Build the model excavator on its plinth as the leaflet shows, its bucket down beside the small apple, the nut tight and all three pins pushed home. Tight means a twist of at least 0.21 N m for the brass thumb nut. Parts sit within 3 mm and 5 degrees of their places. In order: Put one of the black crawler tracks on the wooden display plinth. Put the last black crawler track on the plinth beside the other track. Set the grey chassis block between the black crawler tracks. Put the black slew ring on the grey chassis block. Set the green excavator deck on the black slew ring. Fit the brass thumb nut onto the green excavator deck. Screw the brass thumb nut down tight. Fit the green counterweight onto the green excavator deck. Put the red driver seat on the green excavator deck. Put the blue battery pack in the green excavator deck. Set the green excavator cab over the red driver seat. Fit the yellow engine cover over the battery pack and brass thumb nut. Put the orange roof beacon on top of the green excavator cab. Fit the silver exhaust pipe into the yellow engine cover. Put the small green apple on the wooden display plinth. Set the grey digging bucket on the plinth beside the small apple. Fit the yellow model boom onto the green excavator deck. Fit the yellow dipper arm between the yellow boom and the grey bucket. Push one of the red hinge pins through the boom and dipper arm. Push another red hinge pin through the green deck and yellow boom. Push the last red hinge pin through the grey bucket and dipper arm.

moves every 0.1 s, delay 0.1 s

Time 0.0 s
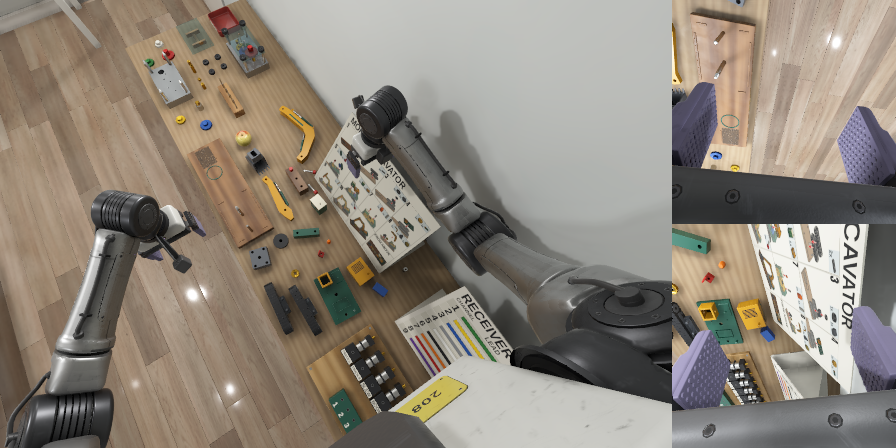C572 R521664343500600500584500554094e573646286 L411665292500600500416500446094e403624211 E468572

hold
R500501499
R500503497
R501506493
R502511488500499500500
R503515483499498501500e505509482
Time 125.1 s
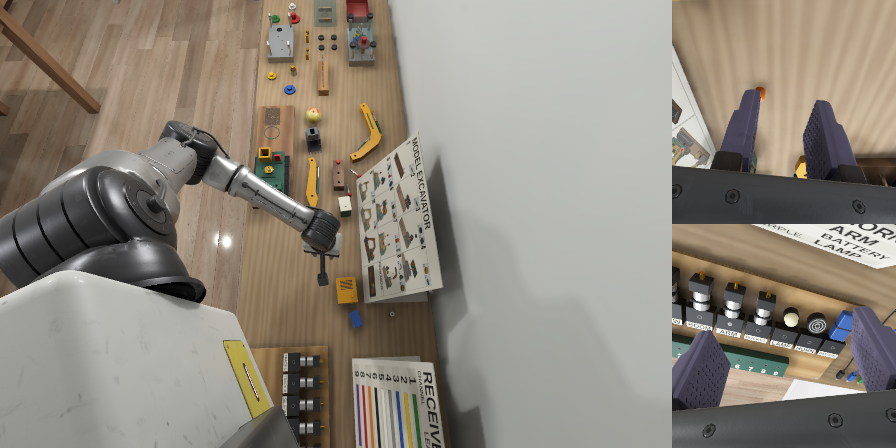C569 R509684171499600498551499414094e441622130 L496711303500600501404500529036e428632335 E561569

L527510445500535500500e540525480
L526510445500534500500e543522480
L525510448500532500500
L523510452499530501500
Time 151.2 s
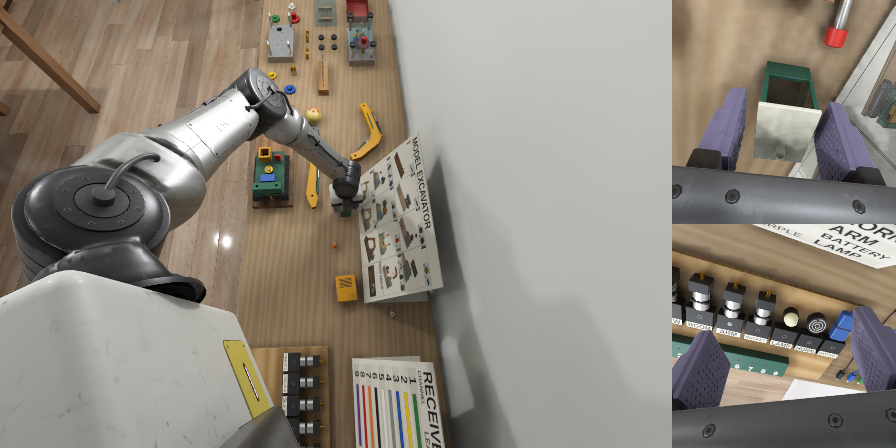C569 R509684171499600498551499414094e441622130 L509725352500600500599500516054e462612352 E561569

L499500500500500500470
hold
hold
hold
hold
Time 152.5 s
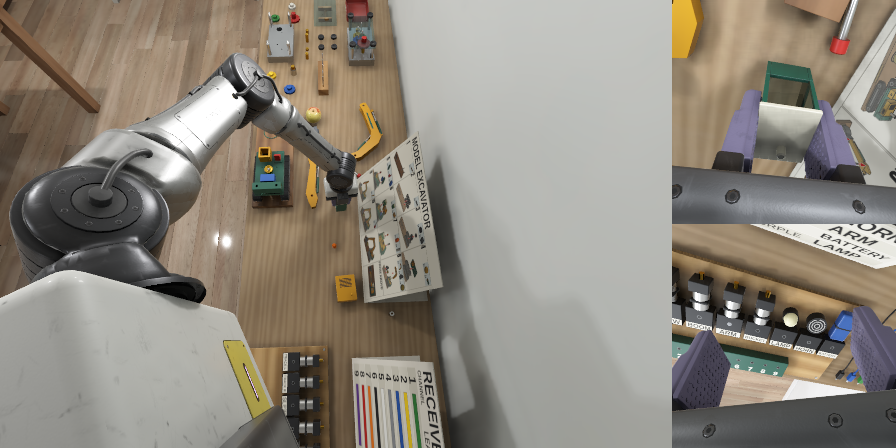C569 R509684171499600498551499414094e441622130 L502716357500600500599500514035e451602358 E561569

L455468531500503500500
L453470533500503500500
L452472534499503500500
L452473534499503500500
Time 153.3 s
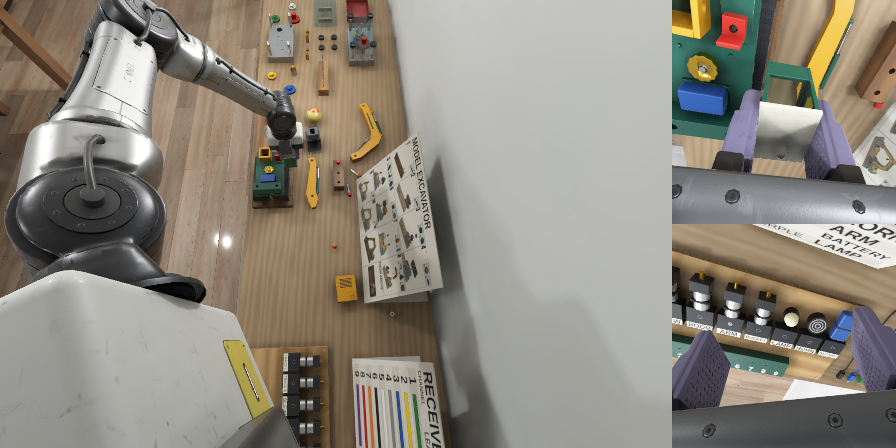C569 R509684171499600498551499414094e441622130 L462693385500600500600500507035e419582360 E561569

L479500515
L487502509501501500500
L495502504
hold
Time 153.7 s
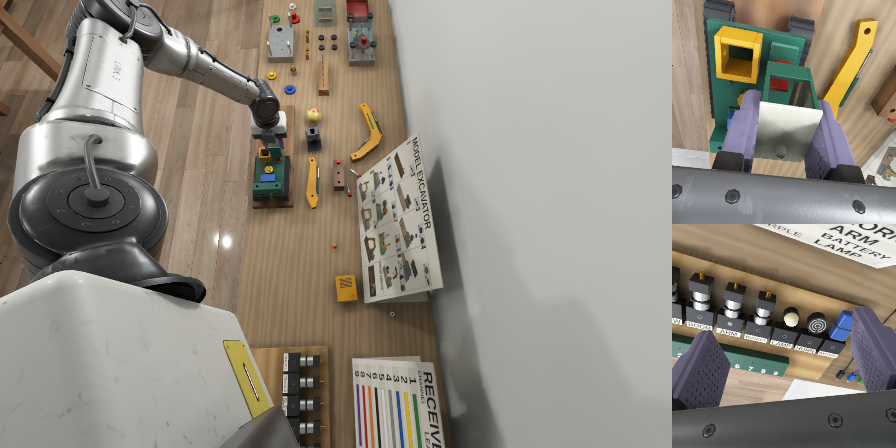C569 R509684171499600498551499414094e441622130 L454693390500600500600500505035e417581359 E561569

hold
hold
L500503500
L500505500
L500506499
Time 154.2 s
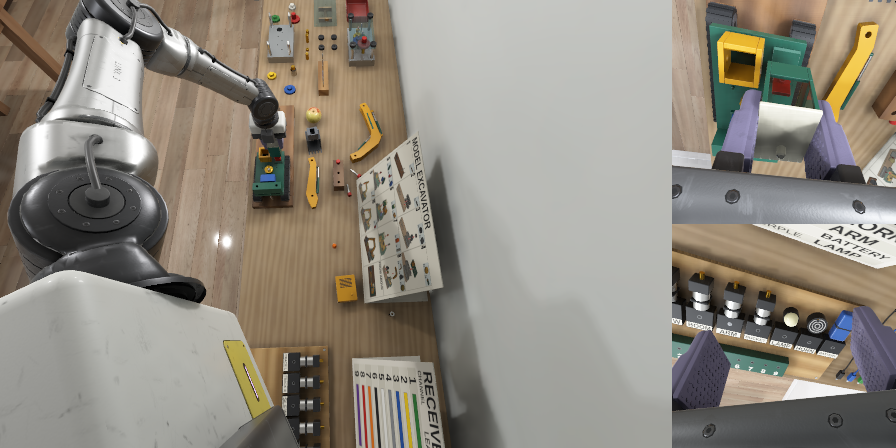C569 R509684171499600498551499414094e441622130 L454695390500600501600500505035e417582359 E561569

L500506500
L500506500
L500505500
L500505500
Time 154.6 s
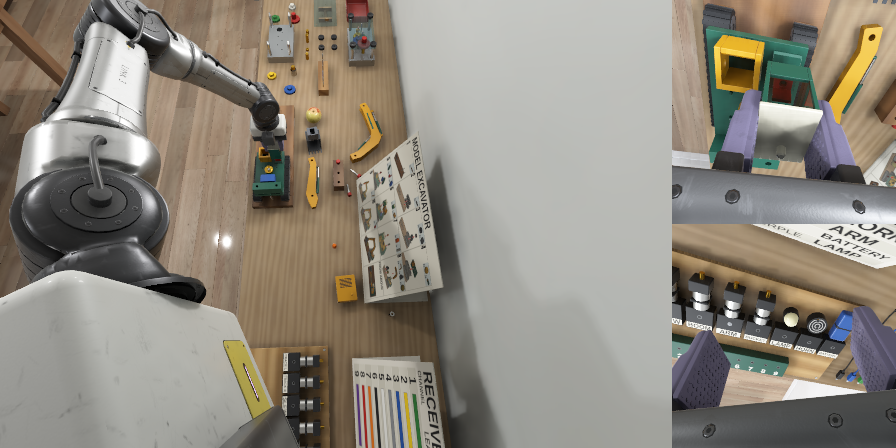C569 R509684171499600498551499414094e441622130 L454697390500600501600500505035e419583360 E561569

L500505500
L500506500
L500506500
L500505500e507502502
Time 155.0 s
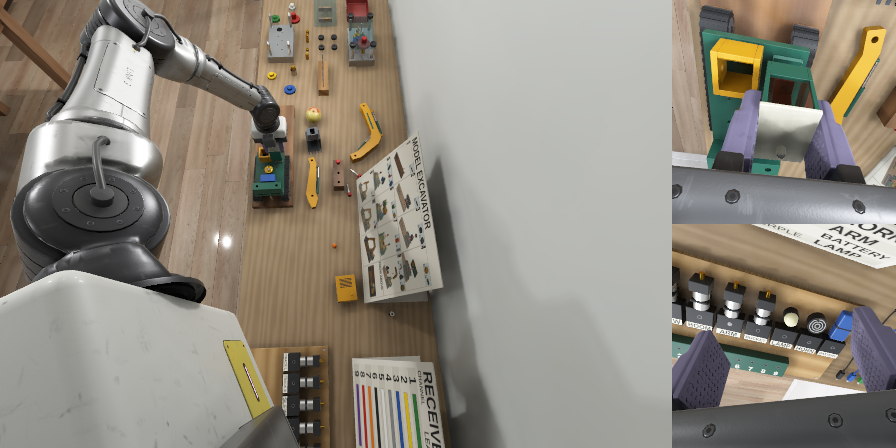C569 R509684171499600498551499414094e441622130 L454700390500600500600500505035e420585360 E561569

L500505500
L501505501
L500506500
L500506500
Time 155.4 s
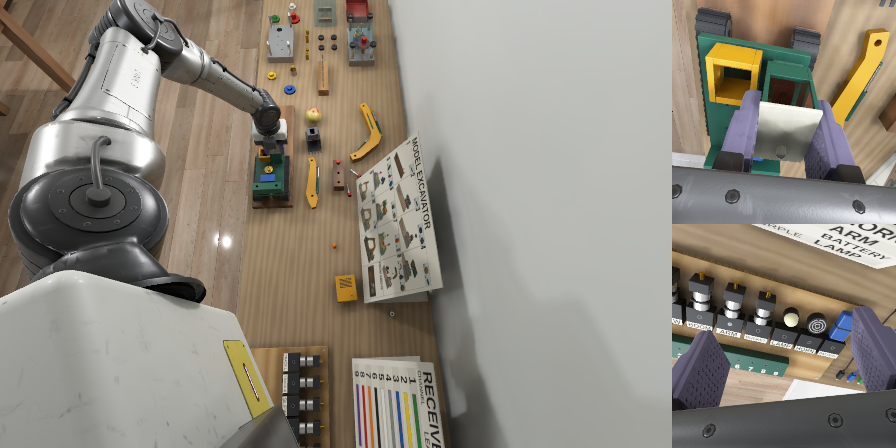C569 R509684171499600498551499414094e441622130 L454702390500600501600500505035e423587360 E561569

L500505500
L500505500
L500506500
L500506500
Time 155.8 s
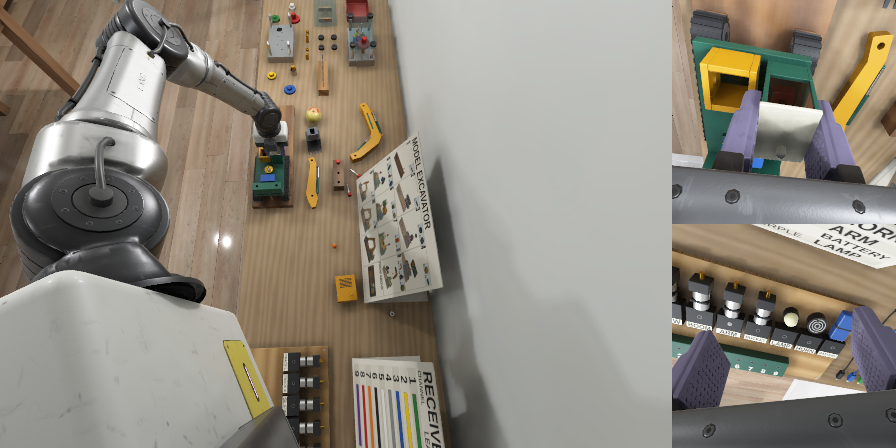C569 R509684171499600498551499414094e441622130 L454704390500600500600500505035e424588360 E561569

L500508500
L500510499
L500511500
L500510500
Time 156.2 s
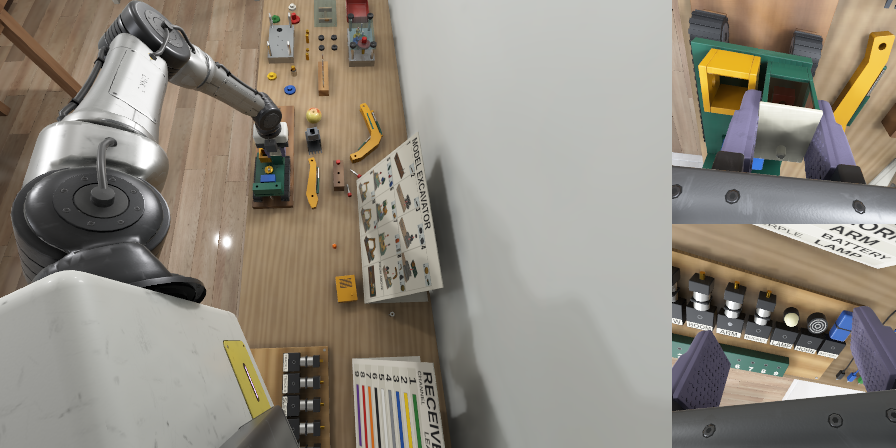C569 R509684171499600498551499414094e441622130 L454705390500600500600500505035e424588360 E561569

L500501499500500500500
hold
hold
hold
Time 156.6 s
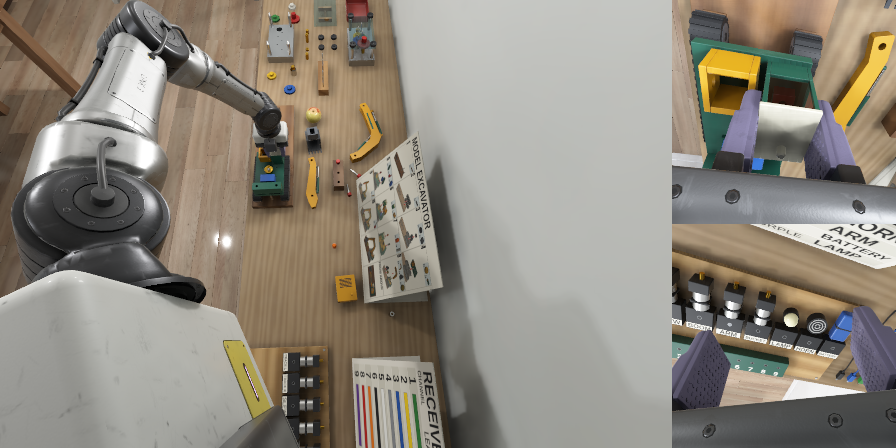C569 R509684171499600498551499414094e441622130 L454704390500600500600500505035e424588360 E561569

hold
hold
L500501500500500500539
hold
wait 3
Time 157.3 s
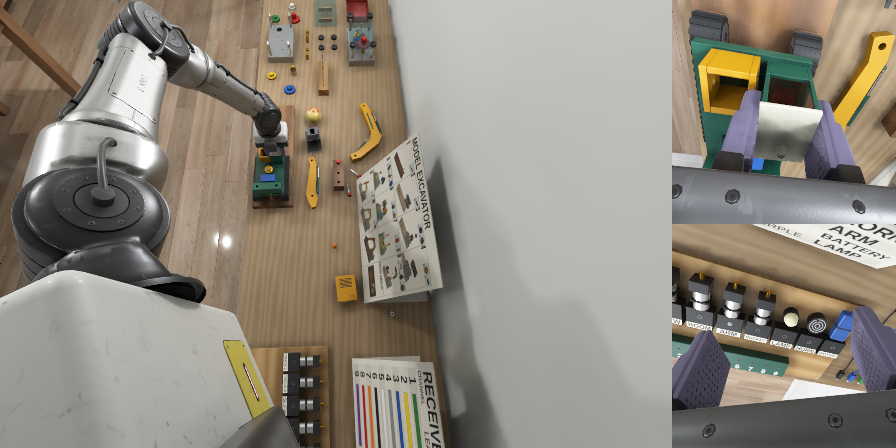C569 R509684171499600498551499414094e441622130 L454705390500600500600500505043e424588360 E561569

hold
hold
hold
hold
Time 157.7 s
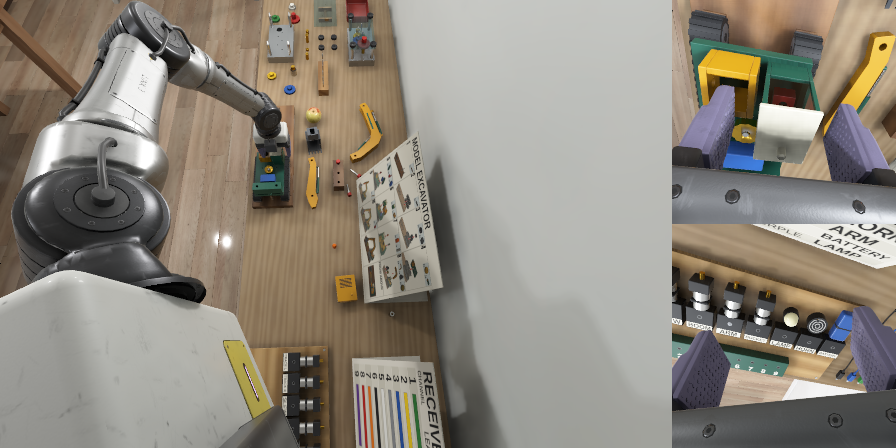C569 R509684171499600498551499414094e441622130 L454705390500600500600500505074e424589360 E561569

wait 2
L500497500
L500493500
L502488497
L504484493
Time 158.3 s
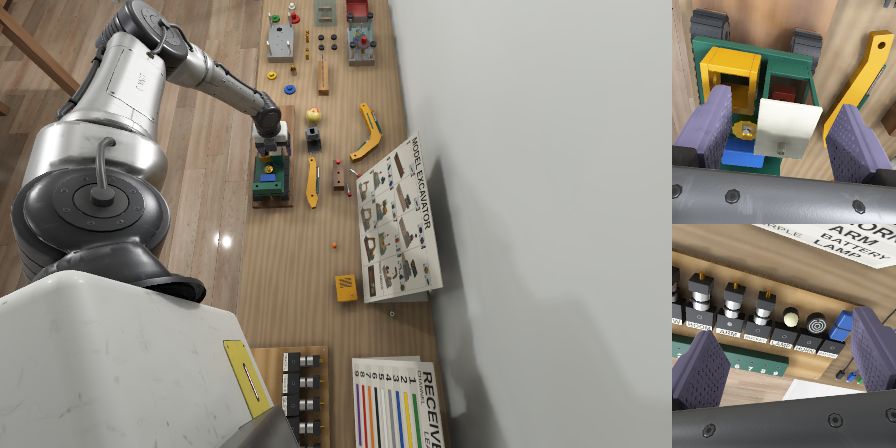C569 R509684171499600498551499414094e441622130 L454703390500600500600500505074e422586360 E561569

L510484483
L516486472
L522494460500499500500
L526502452500498501500
